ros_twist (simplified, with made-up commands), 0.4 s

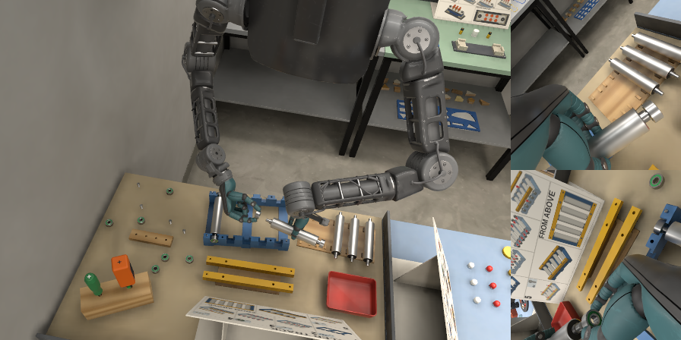R 321 -32 168, 13 99 -3, 60 -10 -79, 11, tips 15 28 124, 16 63 125, 6 45 63, -10 43 55. L 338 104 168, 29 -7 -96, 95 -13 30, 26, tips 15 -27 124, 21 -68 125, 4 -68 125, -13 -68 122. Base. Camera 981 113 1211, -61 -15 -78, -30 95 6

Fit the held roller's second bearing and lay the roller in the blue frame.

right_twist: {linear: {x: 0.013, y: 0.049, z: -0.007}, angular: {x: 0.05, y: -0.01, z: 0.00}}
right_gripper: {position: 0.000}
right_thumb: {thumb_x: 0.000, thumb_y: 0.000, thumb_z: 0.000}
right_index: {index_x: 0.000, index_y: 0.000, index_z: 0.000}
right_middle: {middle_x: 0.000, middle_y: 0.000, middle_z: 0.000}
right_ring: {ring_x: 0.000, ring_y: 0.000, ring_z: 0.000}
left_twist: {linear: {x: 0.000, y: 0.000, z: 0.000}, angular: {x: 0.00, y: 0.00, z: 0.00}}
left_gripper: {position: 0.011}
left_thumb: {thumb_x: 0.000, thumb_y: 0.000, thumb_z: 0.000}
left_index: {index_x: 0.000, index_y: 0.000, index_z: 0.000}
left_middle: {middle_x: 0.000, middle_y: 0.000, middle_z: 0.000}
left_ring: {ring_x: 0.000, ring_y: 0.000, ring_z: 0.000}
cmd_vel: {linear: {x: 0.000, y: 0.000}, angular: {z: 0.000}}
